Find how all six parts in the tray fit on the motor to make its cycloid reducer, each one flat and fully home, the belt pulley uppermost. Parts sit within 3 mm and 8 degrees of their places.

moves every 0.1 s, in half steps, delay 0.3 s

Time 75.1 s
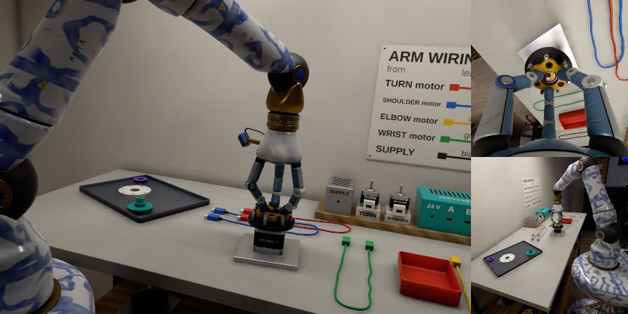C512 R522564426496600499595504530028t500480646i520511646m480511646e458468391

R496500501
R500500502
R504500501
R502500500
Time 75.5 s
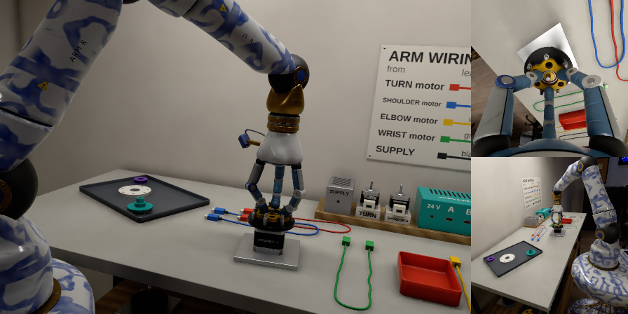C512 R522565426496600499595504531028t500480646i520511646m480511646e458468391

R498502500
hold
hold
hold
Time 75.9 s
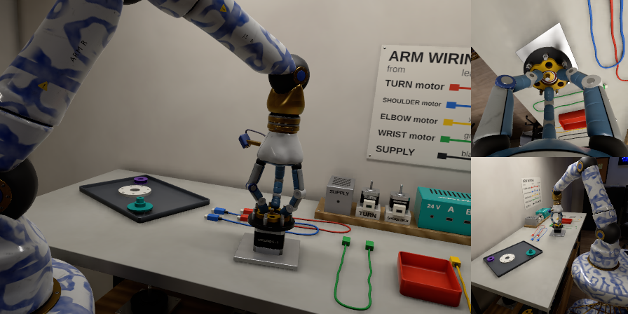C512 R522565426496600499595504531028t500479646i520510646m480510646e458468391

R500502500
R500504500
R500506500
R500506500
hold
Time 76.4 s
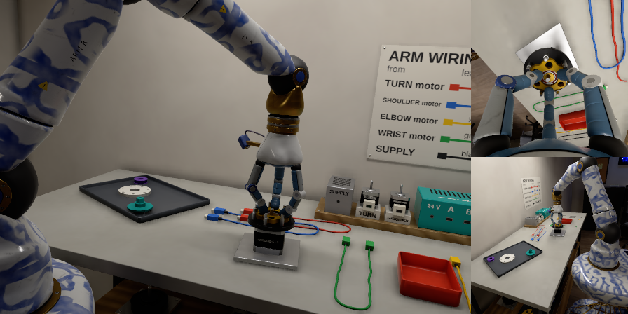C512 R522565426496600499595504531028t500479646i520511646m480510646e458468391

hold
R500500500t500503499i493497497m507497498
R500498500t500500499i496499499m504499499
Rt500497500i500501500m500501500
Rt500496501i502502500m499502500
hold
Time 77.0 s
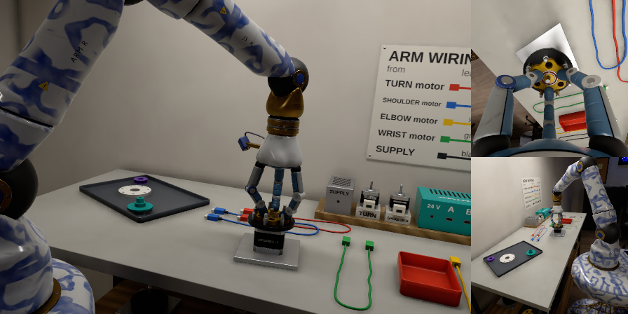C512 R522566426496600499595504531028t500479646i520511646m480510646e458468391

hold
hold
R500492500t500494500i505503500m495503500
R498484500
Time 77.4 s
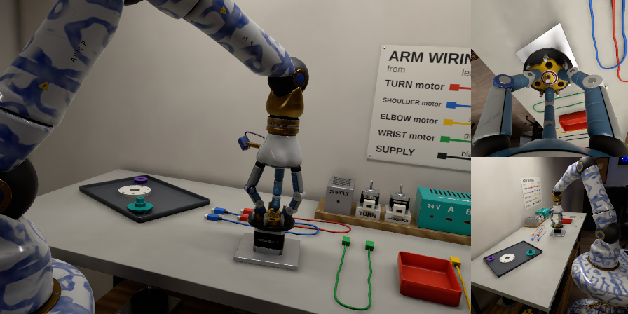C512 R522566426496600499595504531032t500476647i521512646m479512646e458468391

R487474507
R472468516
R449472530
R425482545
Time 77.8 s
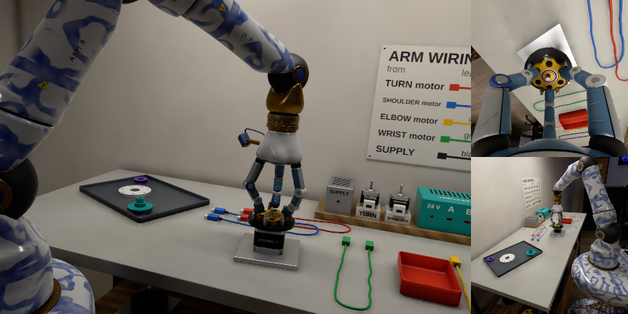C512 R521562427496600499595504530042t500471646i525515646m475515646e457467391

R405490557500502500500
R394496561
R388502564500502500500
R389506566
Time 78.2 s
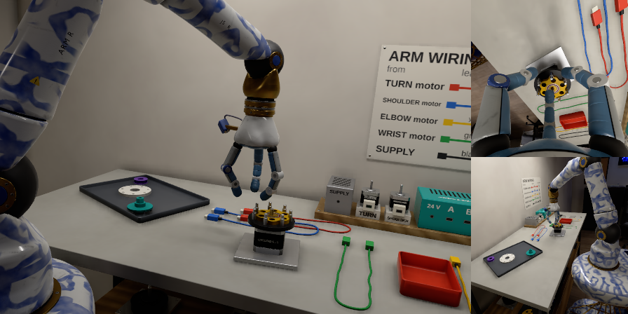C512 R509558434497600499595503530044t500470647i526515646m474515646e450464390

R391508566500502502500
R391512566500504502500
R391516566
R392520564500502500500
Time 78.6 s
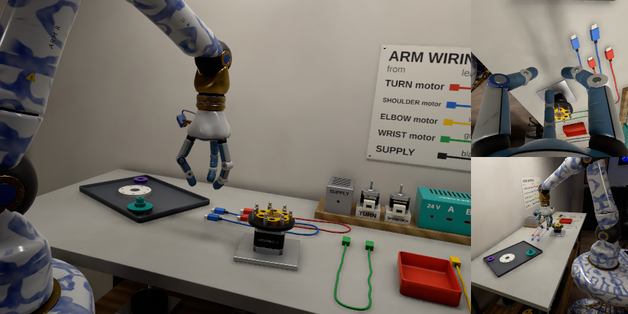C512 R485559449498600498596502529044t500470647i526515646m474515646e440461391

R403522556502502500500
R414524549502502500500
R432526540
R449530532
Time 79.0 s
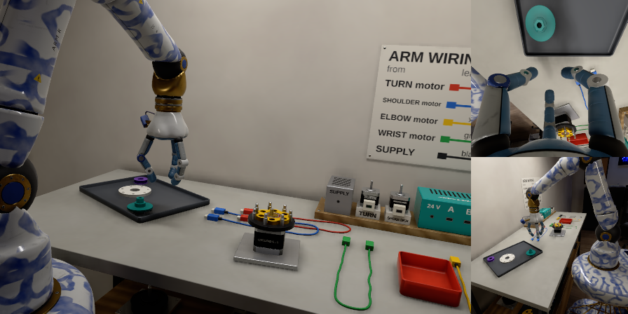C512 R459563465499600498596502526044t500470647i526515646m474515646e435462397

R471530518500502502500
R489526506
R498518500
R500510500502500500500
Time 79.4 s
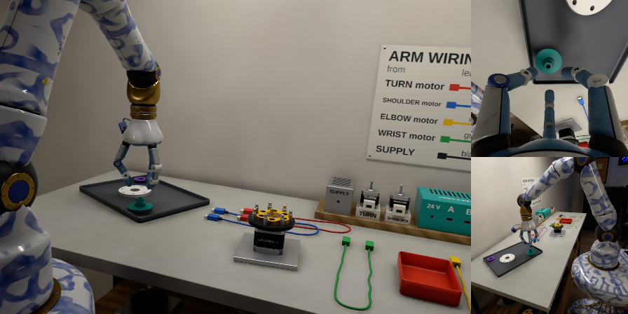C512 R448569471499600497597501526044t500470647i526515646m474515646e433464403

hold
hold
hold
hold
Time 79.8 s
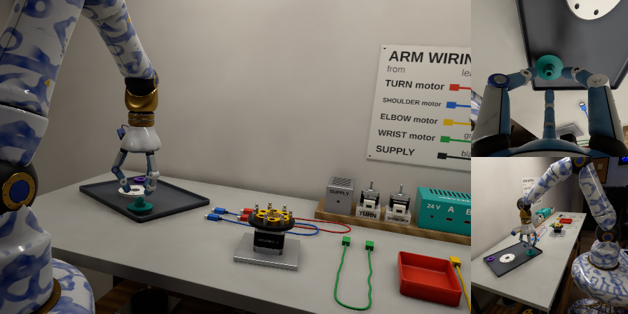C512 R448573472499600498597501525044t500470647i526515646m474515646e434465405

hold
R500506500500510500500t500505500i496498500m504498500
R500512500500520500500
R500518500500524500500t500505500i496498500
R500520498500524500500t500505500i496498500m504498500
R498518498500514500500t500505500i496498500m504498500
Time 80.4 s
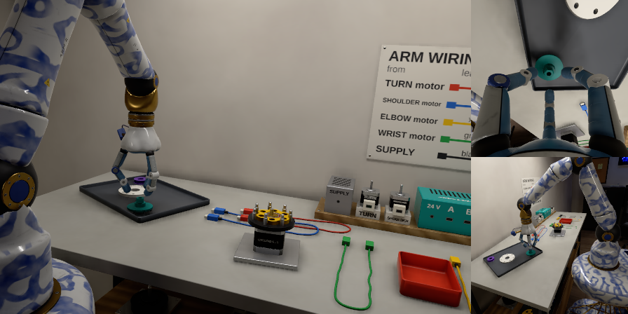C512 R448573472499600498598501522043t500471647i526515646m475515646e434465405

R500514500t500505500i496497500m504498500
R500510500t500505500i496497500m504498500e509502502
Rt500505500i496497500m504497500
R500502500t500505500i496498500
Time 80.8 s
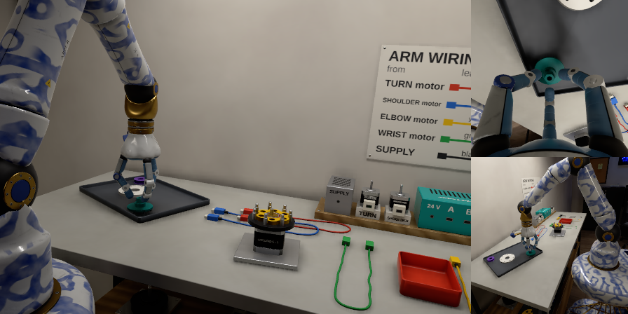C512 R448577472499600498600501507031t500477647i521512646m479512646e433466407

Rt500505500i496498500m504497500
Rt500505500i496498500m504498500
Rt500505500i496498500m504498500
Rt500501500i498499500m502499500
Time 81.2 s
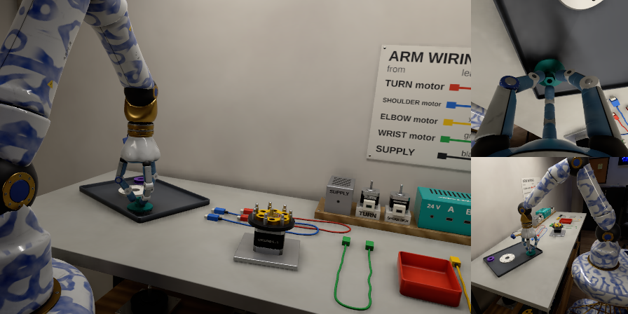C512 R448579472499600498600501507020t500484647i516509647m484509646e435466408

Rt500503498i496497498m504497498
Rt500506496i492495495m508495495
Rt500509495i489493493m511493493
hold
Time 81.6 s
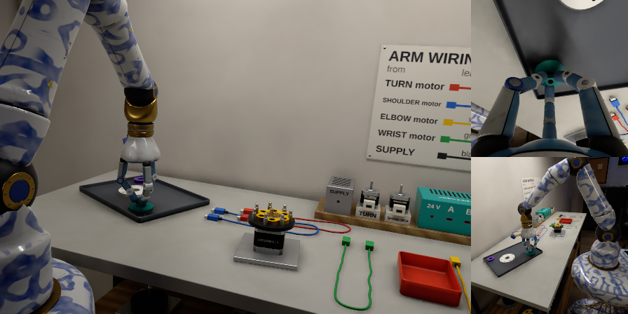C512 R448578472499600498600501507015t500487647i514508647m486508647e435466408

hold
Rm510495495
hold
hold
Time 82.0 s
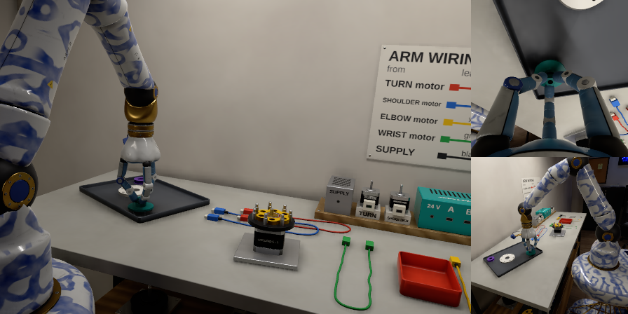C512 R448579472499600498600501507012t500488646i513507646m487507646e435466408

R500492500
R502484500
R504468497
R511452494
